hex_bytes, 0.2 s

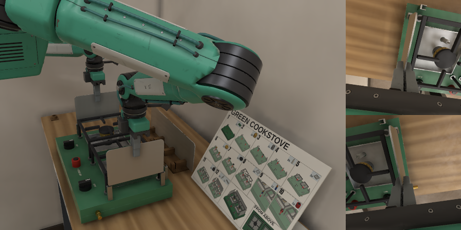R -96 508 825, 0 100 0, 44 0 -90, 2. L -293 507 1228, 0 100 0, 44 0 -90, 2. Base. Camera 717, 1 42 91, 100 -3 0

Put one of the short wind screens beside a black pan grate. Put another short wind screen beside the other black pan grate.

8007FC818800800800FFF801800819800800800FF3800800800
